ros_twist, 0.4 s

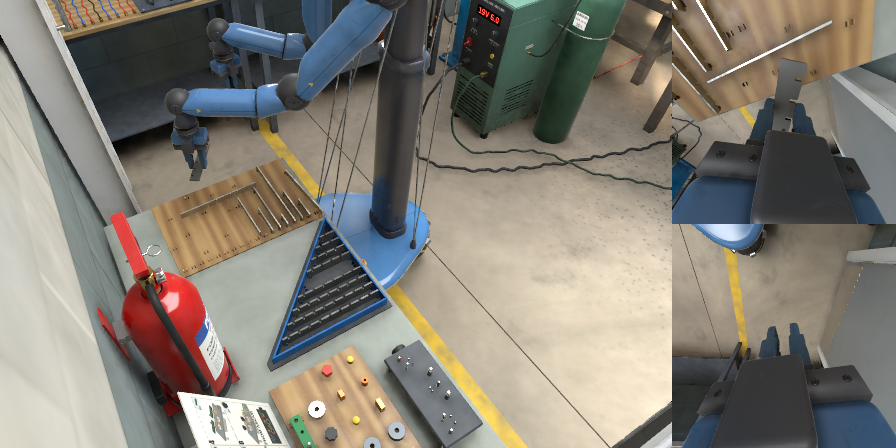R 361 -361 122, 0 0 -100, 94 35 0, 18. L 570 -28 125, 0 0 -100, 90 -45 0, 29. Base. Camera 656 1185 1154, -27 -59 -76, -90 43 -2

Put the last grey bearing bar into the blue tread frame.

right_twist: {linear: {x: 0.000, y: 0.000, z: 0.000}, angular: {x: 0.00, y: 0.00, z: 0.00}}
right_gripper: {position: 0.018}
left_twist: {linear: {x: -0.003, y: 0.001, z: -0.002}, angular: {x: -0.10, y: -0.17, z: 0.01}}
left_gripper: {position: 0.001}
cmd_vel: {linear: {x: 0.000, y: 0.000}, angular: {z: 0.000}}
